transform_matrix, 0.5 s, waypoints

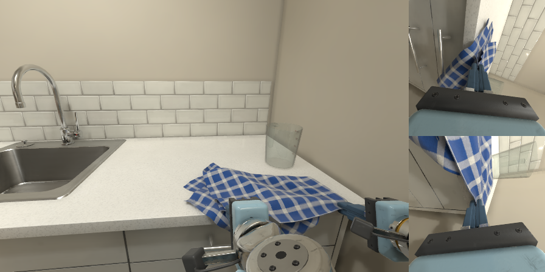R 349 412 914, 7 94 -35, 2 35 94, 3. L 67 394 941, 0 92 -39, 0 39 92, 3. Camera -21 94 1202, 9 95 -29, 100 -9 0
right matrix: -0.998 0.022 0.066 0.349 0.069 0.347 0.935 0.412 -0.002 0.938 -0.347 0.914; gripper: 0.003
left matrix: -1.000 -0.001 -0.002 0.067 -0.002 0.393 0.920 0.394 0.000 0.920 -0.393 0.941; gripper: 0.003

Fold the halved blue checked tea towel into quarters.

right matrix: -0.998 0.018 0.066 0.338 0.069 0.293 0.954 0.416 -0.002 0.956 -0.294 0.932; gripper: 0.000
left matrix: -1.000 -0.005 0.000 0.058 -0.002 0.334 0.943 0.405 -0.005 0.943 -0.334 0.957; gripper: 0.000
